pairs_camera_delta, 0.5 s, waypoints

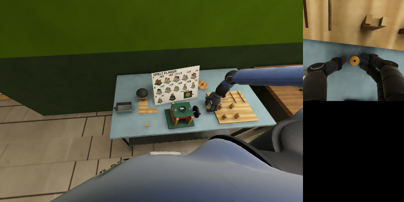R 512 51 1012, 1 54 84, 14 83 -54, 36, tips 0 -30 177, 15 29 178, -15 28 178. Base. Camera 889, -1 -54 -84

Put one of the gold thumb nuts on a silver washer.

position x=+0 y=+0 z=+0 grip=-13 thumb thumb_x=+0 thumb_y=+8 thumb_z=+0 index index_x=+0 index_y=-6 index_z=+0 middle middle_x=+0 middle_y=-6 middle_z=+0 | base forward=+0 left=+0 turn_left=+0.0
